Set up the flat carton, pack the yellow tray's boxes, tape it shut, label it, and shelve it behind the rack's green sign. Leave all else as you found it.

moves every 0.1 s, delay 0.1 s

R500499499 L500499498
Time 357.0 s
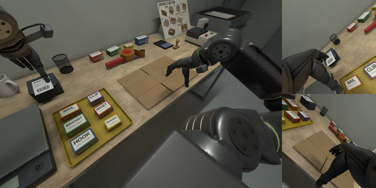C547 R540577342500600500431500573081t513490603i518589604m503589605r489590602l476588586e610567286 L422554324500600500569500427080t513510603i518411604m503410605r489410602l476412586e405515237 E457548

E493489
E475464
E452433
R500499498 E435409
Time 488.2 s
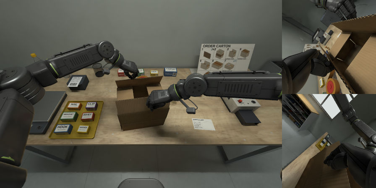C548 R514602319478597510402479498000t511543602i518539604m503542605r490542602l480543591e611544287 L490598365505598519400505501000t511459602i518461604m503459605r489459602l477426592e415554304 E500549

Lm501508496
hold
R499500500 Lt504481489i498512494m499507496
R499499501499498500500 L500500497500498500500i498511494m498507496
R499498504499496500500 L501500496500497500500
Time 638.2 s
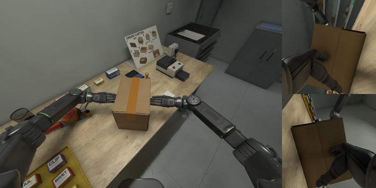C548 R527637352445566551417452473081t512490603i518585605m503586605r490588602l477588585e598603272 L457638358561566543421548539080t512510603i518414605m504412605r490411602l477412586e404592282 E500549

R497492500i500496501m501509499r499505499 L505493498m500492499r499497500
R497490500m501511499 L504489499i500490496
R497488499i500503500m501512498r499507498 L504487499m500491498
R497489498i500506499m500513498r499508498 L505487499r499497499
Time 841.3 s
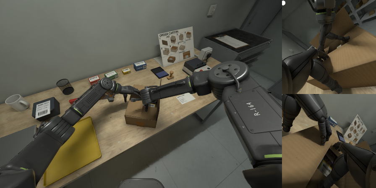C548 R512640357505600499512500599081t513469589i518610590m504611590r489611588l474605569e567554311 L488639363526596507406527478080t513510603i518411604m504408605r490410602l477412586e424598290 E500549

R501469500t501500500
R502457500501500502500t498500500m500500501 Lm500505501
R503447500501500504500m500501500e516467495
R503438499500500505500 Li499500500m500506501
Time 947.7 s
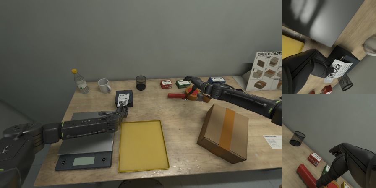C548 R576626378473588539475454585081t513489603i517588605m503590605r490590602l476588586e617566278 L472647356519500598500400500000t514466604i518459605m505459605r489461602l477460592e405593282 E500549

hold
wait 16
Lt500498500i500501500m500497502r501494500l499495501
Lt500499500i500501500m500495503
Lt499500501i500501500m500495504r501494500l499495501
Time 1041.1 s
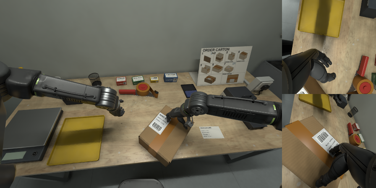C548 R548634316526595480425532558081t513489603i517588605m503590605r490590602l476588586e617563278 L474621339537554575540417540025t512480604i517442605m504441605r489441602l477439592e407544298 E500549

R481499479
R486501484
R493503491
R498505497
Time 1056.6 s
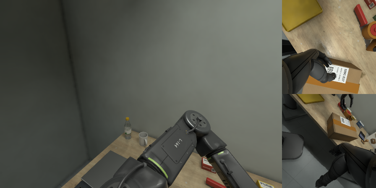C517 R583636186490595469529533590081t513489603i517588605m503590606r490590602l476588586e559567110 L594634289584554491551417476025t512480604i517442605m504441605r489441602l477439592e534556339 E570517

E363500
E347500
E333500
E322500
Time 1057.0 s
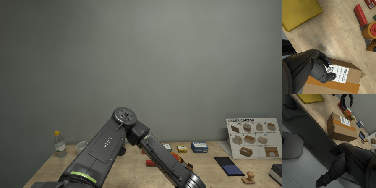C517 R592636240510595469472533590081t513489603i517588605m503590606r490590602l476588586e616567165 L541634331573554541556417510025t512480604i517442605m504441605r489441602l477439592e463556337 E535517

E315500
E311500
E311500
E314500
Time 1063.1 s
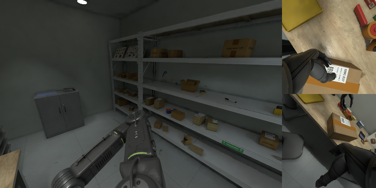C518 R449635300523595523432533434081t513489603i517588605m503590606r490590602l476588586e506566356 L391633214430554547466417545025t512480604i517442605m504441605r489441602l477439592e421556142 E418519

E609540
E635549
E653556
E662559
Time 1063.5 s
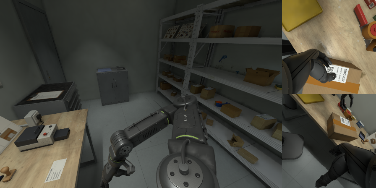C529 R493631317531595509409533476081t513489603i517588605m503590606r490590602l476588586e569562338 L399629271462554575493417556025t512480604i517442605m504441605r489441602l477439592e390551193 E447529

E661559
E651556
E633549
E607539
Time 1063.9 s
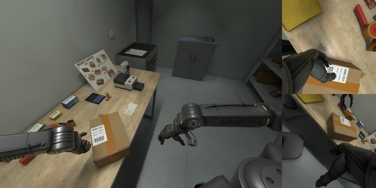C543 R549625307530595488413533537081t513489603i517588605m503590606r490590602l476588586e623556276 L447624327516554582528417549025t512480604i517442605m504441605r489441602l477439592e393546271 E485543

E574527
hold
hold
hold
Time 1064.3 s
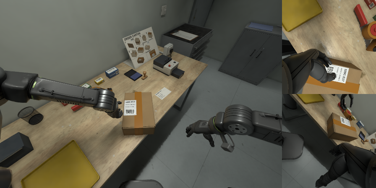C548 R567624294526595481425533557081t513489603i517588605m503590606r490590602l476588586e631555246 L473622339536554576540417540025t512480604i517442605m504441605r489441602l477439592e406544298 E500548

hold
hold
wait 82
R499499507499502503500t500506502i500496501m500496500r500496500l500497502 L497499502504500500500t500505500i500495500m500496500r500496500l500495500
R499499515497505505500i500495501m500494500r500495500 L496499506508500499500t500510500i500490500m500490500r500490500l500490500
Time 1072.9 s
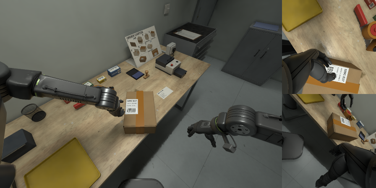C548 R568624294525595480425532558081t513490603i517587605m503590606r490589602l476587586e631555246 L474622339537554576540417539027t512480604i517441605m504441605r489440602l477439592e407544299 E500549

R499501526496508509500i500496500l500496502 L494498510513500498500t500515500i500485500m500486500r500485500l501487500
R499503533494510512500m500496499r500497500 L492498513516500498500t500518500i500483500m500484500r500483500l501487498
R499504537494511514500t500506501i500504499m500501500 L491497514519500498500t500517500i500486500m500484500r500485500l501489497
R498504537493512515500t500501500i501506499m500499500l500501500 L491497514520500497500i500490500l500492497
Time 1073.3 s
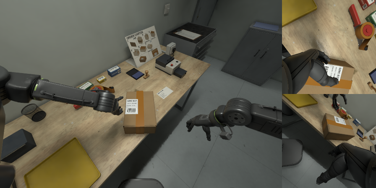C548 R567624303512595472428528563074t513496605i517580607m503584605r490584602l476583588e630556251 L472621344537540584538411525064t512499604i518422605m504423606r489421602l477424591e404547297 E500549

R496503537494513515500t500503500m500499500l501500500 L492497513521500497500
R495503536494513514500t500509501i500498500m500495500 L491497512521500497500l499496498
R494504533494513514500t499498500i500501500m500499500l500499500 L490497511521500498500
R494505531493512514500i500499500 L490498510521501498500
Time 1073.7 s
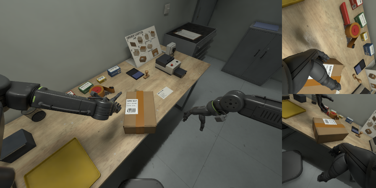C548 R565626315491593464433521571067t513502606i518583606m503581605r490584602l477582589e627558258 L469619348538518590536407504075t512505604i518417605m504417606r489417602l477419589e401553295 E500549

R495505529493512515500 L490499509521501498500
R496505528493513515500 L491499508521502498500
R495505527494513515500 L491499507520503499500
R494506525494513514500 L491499507520505500500
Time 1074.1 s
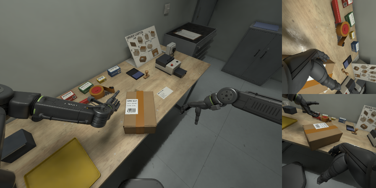C548 R563627325470586459441517579075t512496605i518583606m503583605r490584602l477581589e625561264 L467618352540496592534408482075t512505604i518417605m504417606r489417602l477420590e399560292 E500549

R493507525494512514500e490511518 L491499507519506501500e491522487
R493508524493512514500 L491500507519507502500
R492508522493513515500 L490500506519507502500
R492508520493513515500 L490500506520507502500
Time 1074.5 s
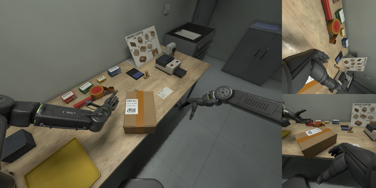C548 R560630333451576457449515585075t512496605i518583606m503583605r490584602l477581589e622566270 L464618354547478586533415460075t512505604i518417605m504417606r489417602l477420590e396566288 E500549

R491508518493513515500 L492500505520507502500
R491509516493513514500 L494500504519508503500
R489510514493513514500 L496500502518509504500
R489510512494513514500 L497501501516510506500
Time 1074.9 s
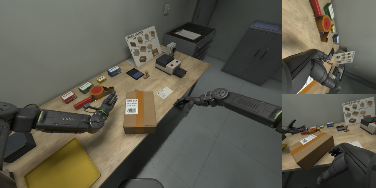C548 R557632339433563460460515590075t512496605i518583606m503583605r490584602l477581589e619571272 L462617356555462574531427440075t512505604i518417605m504417606r489417602l477420590e396571286 E500549

R487511510494513515500 L497502499514512507500
R487511508493512515500e489528500 L497505498513513509500e497509493
R487513507493512515500 L496507497512513509500
R486514507493513514500e487533495 L495509497512513510500
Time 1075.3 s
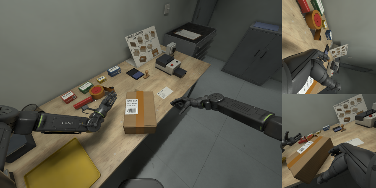C548 R552636343419547466470516594075t512496605i518583606m503583605r490584602l477581589e615579273 L462619355568457559528440425075t512505604i518417605m504417606r489417602l477420590e395573284 E500549

R486515506493513514500l500502499 L495510497512513510500e501508497
R486515505493513515500e485534492 L496511497512513510500e501509496
R485515504493513515500 L496511497511513511500
R484516502493513515500e482535489 L496511497510513511500
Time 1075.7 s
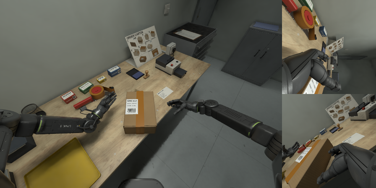C548 R547640345408530475480520596075t512496605i518583606m503583605r490584602l477582589e611590270 L461622354580458543522454414075t512505604i518417605m504417606r489417602l477420590e395576283 E500549

R483515502493513515500 L496512495507514513500e500501500
R483515502493513515500e478534487 L496512493505514514500
R483514501492512515500e477533487 L494514491503513515500e496498496
R483513500493512514500 L493515491502513515500
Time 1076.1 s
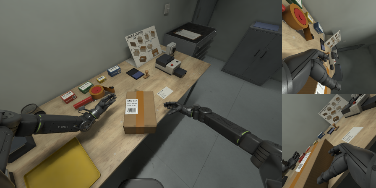C548 R541644347402512487490525596075t512496605i518583606m503583605r490584602l477582589e605600266 L460627352591469526514463408075t512505604i518417605m504417606r489417602l477420590e395576283 E500549

R483512500494510512500e476528488 L493517490502513516500e497500497
R483511501496509509500 L495518491503513516500
R483509501497505506500e477521493 L497518492503513516500e501501501
R483507501 L499518494503513515500
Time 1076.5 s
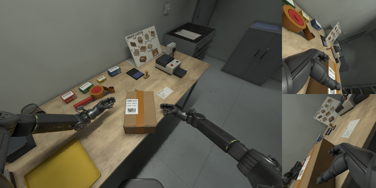C548 R536648348400500496496530595075t512496605i518583606m503583605r490584602l477582589e598609263 L459633349598485512506467406075t512505604i518417605m504417606r489417602l477420590e394575283 E500549

R482506500e481515497 L501518495502511513500
R482506499500501500500 L503518496502509511500
R484505498e484511497 L506518496
R488504498 L510518496
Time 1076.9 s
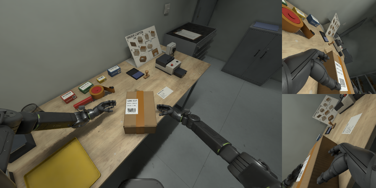C548 R530650348400499497497531595075t512496605i518583606m503583605r490584602l477582589e592613262 L459640347600498500500469405075t512505604i518417605m504417606r489417602l477420590e397576285 E500549

R493502498 L514519497500501501500
L518519498
L521519499
L523519499
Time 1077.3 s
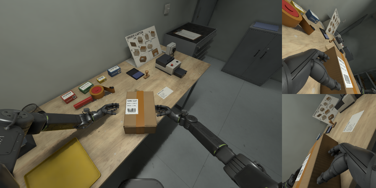C548 R528651348400500497497531595075t512496605i518583606m503583605r490584602l477582589e591614261 L464646347600499499499469405075t512505604i518417605m504417606r489417602l477420590e402581287 E500549

L521516500
L517512500
L510507500
hold
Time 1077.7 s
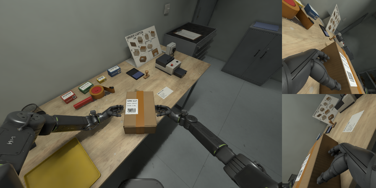C548 R528651348400500497497531595075t512496605i518583606m503583605r490584602l477582589e590614261 L470651347600499499499469405075t512505604i518417605m504417606r489417602l477420590e406586288 E500549

hold
hold
R497499499 L503499499
R495500499 L505498499
R492500499 L508498499
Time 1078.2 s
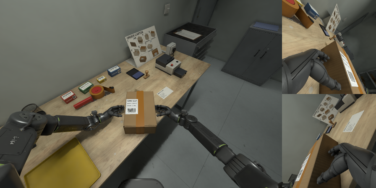C548 R527651348400500497497531595075t512496605i518583606m503583605r490584602l477582589e590614261 L471651347600499500499469405075t512505604i518417605m504417606r489417602l477420590e407586288 E500549

R491500499 L509499500
R491499499 L509499500
R491499498 L507500499
R490499498i500501500 L507499498
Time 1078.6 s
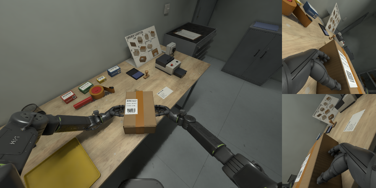C548 R526651348400500498498531595075t512495605i518583606m504583605r490584602l477582589e589615261 L473651348600499500500469405075t512505604i518417605m504418605r489417602l477420590e407586288 E500549

R489499498t501505501i500498500m500499501 L508499498
R488499498t501510502i500495501m500497501 L508499498
L509499499
Rt501509501 Lm499499502
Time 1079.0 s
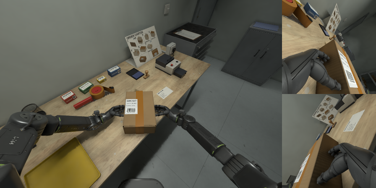C548 R525651348400501499499531595073t512496605i518582606m504582604r490584602l477582589e589615262 L473651348600500502502469405075t512505604i518417605m504417604r489417602l477420590e406587288 E500549

R489499497t501507501i500497500m500498501
L510499498t501499500
hold
Rt500505501m500499502 Lm499499503
Rt500504501i500498501 Lt501498501
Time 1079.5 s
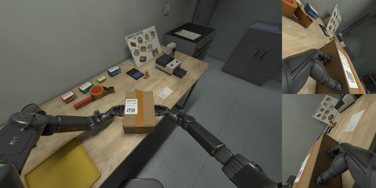C548 R525651348400501499499531595074t512496605i518583605m504582604r490584602l477582589e589615261 L473651348600500502502470405075t512505604i518417605m504418604r489417602l477420590e407587288 E500549

Rt500502500
Ri500499500m500500501 Lm498498503
R489498498
L510497497
R489496498 L510496497
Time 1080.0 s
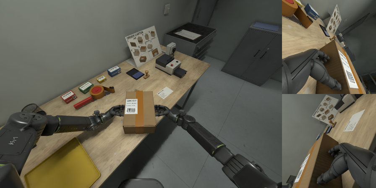C548 R525651348400501499499531595074t512496605i518583605m504582604r490584602l477582589e589615262 L473651348600500503503470405074t513505605i518417605m504417605r489417602l477419589e406587288 E500549

R489494498 L510494498
R489492498t501501500 L511492498t501499500m498498502
R490490497i500499500 L511491498m499499502
R490488497 L512489497
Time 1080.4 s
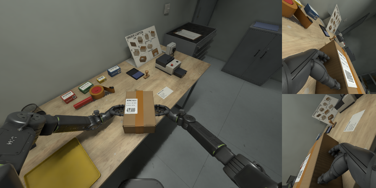C548 R525650348400501499500531595074t511497604i517584605m503584603r490584602l477582589e591614261 L473650348600500502502469405074t510502605i518417605m501415606r489417602l477419589e405585287 E500549

R489486496 L512487497t503498500i500502500m502500500
R489484496m501499502 L511484496t503494501i500504501m503503500
R489483497 L511483496t503493501i500505501
R490483497 L510482497t504495501i500502500
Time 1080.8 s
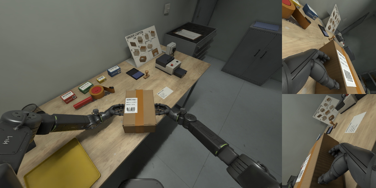C548 R525646348400501499499531595074t510497604i517583605m502584603r490584602l477582589e593613260 L473647347600500501501469405072t509501605i518418606m500413605r489417602l477419589e403583287 E500549

R490482497 L510480498t504497501i500502500
R491481497 L510478498t504499501i500501501
R491479496 L509477497501501499500t504500501i500501501m503503501
R490479496 L509478497t504501500
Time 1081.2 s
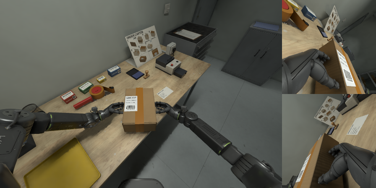C548 R526641348400501499499531595074t510497604i517583605m502584604r490584602l477582589e596611260 L474641347600500501501469405072t509501605i518418606m501413605r489417602l477419589e400579286 E500549

R489481496 L509480496t504498501i500501500m503504501
R489485496 L510485497t503493501i500504500m502505501
Lt504492501
hold
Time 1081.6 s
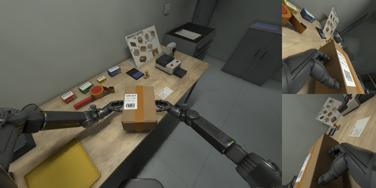C548 R525637348400501499499531595074t510497604i517583605m501584604r490584602l477582589e599609261 L473637347600500501501469405072t509501605i517419606m502413604r489417602l477418589e398577285 E500549

hold
L510496497t504494501i500503501
Lt504496501i500502501m502504501
Lt504498500i500501500
Lt504499500m502503501
Lt504498501m502504501
Lt504499501
hold
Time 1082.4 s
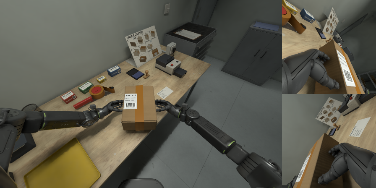C548 R525637348400501499499531595074t510497604i517583605m501584604r490584602l477582589e599609260 L473637347600500501501469405072t509501605i517418605m502413604r489417602l477418589e398577285 E500549

Lt504500500i501500500m502503501
Lt504501500
hold
hold
Lt503502500i500499500
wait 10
B501499499
B505494489
B511485472
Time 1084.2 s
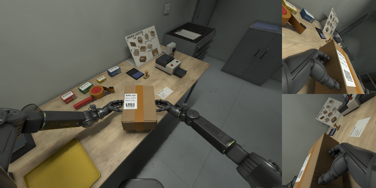C548 R526637348400501499499531595074t510497604i517583605m501584604r490584602l477582589e600609261 L474637347600500501501469405073t509501605i517419605m502414604r489417602l477418589e399577286 E500549

B518477455
B522472447
B522472448
B517478459
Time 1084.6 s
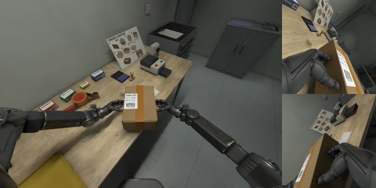C548 R526637348400501499499532595074t510497604i517583605m501584604r490584602l477582589e598609260 L474637347600500501501469405073t509501605i517418605m502413604r489417602l477418589e397577284 E500549

B509488477
hold
hold
hold
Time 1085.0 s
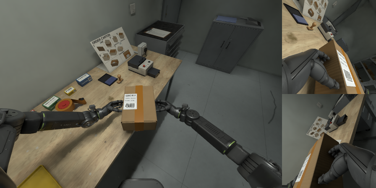C548 R525637347400501499499531595074t510497604i517583605m501584604r490584602l477582589e599609261 L473636347600500501501469405073t509501605i517418605m502413604r489417602l477418589e397577285 E500549

hold
hold
hold
hold
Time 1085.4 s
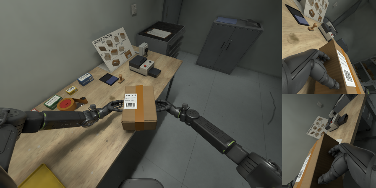C548 R525637348400501499499532595074t510497604i517583605m501584604r490584602l477582589e598609260 L473637347600500501501469405073t509501605i517418605m502413604r489417602l477418589e397577285 E500549

hold
hold
hold
hold
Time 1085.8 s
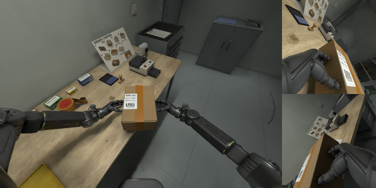C548 R525637348400501499499531595074t510497604i517583605m501584604r490584602l477582589e599609261 L473637347600500501501469405073t509501605i517418605m502413604r489417602l477418589e398577285 E500549

hold
hold
R490499496 L510499497
R490504496e495510503 L510504497e505510504
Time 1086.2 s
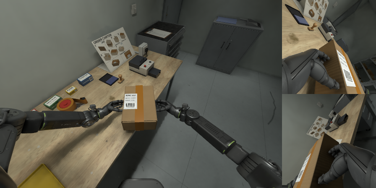C548 R525637348400501499499531595074t510497604i517583605m501584604r490584602l477582589e599609260 L473637347600500501501469405073t509501605i517418605m502413604r489417602l477418589e398577285 E500549

R490509497e495515503 L510509498e505514504
R490509497 L510509498
hold
hold
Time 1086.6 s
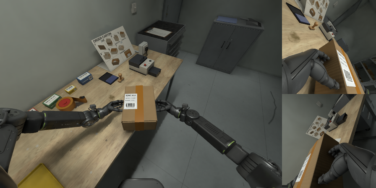C548 R525637348400501499499531595074t510497604i517583605m501584604r490584602l477582589e599609260 L473637347600500501501469405073t509501605i517418605m502413604r489417602l477418589e398577285 E500549

hold
hold
B500500499
B502498496
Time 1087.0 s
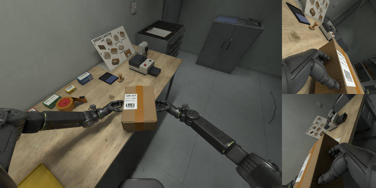C548 R525637348400501499499531595074t510497604i517583605m501584604r490584602l477582589e598609260 L473637347600500501501469405073t509501605i517418605m502414604r489417602l477418589e398577285 E500549

B504495491
B506492485
B509490479
B511487474
